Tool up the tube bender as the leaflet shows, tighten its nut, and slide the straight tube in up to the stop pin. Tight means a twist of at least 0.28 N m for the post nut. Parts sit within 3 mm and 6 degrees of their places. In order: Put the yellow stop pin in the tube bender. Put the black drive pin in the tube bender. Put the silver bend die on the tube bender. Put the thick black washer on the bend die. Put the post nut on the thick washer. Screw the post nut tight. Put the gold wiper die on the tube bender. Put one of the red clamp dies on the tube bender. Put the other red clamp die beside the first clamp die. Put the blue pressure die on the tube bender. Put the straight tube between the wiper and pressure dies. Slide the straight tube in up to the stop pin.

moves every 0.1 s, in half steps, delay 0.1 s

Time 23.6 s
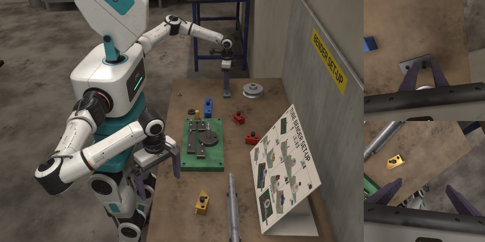C538 R467708439499600500424500435128e403664409 L545753662501600497518503598036e473663670

hold
L500498500500500500464
hold
hold
hold
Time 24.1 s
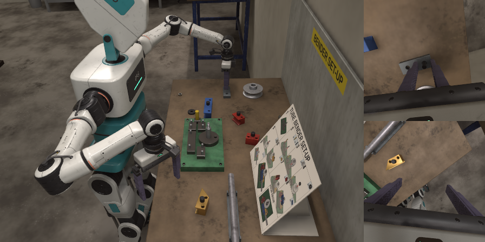C538 R467708439499600500424500435128e403664409 L545753662501600497518503598032e473663670

hold
hold
L500498500
L500486500
L500472500
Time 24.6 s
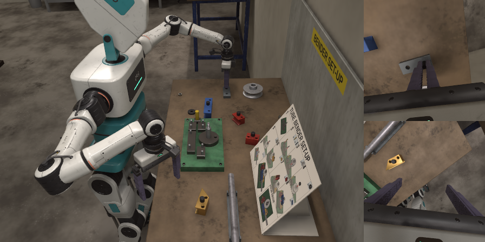C538 R467708439499600500424500435128e403664409 L545753662501600497518503598011e473663670

L499462498
L499458498
L500464500
L498476501
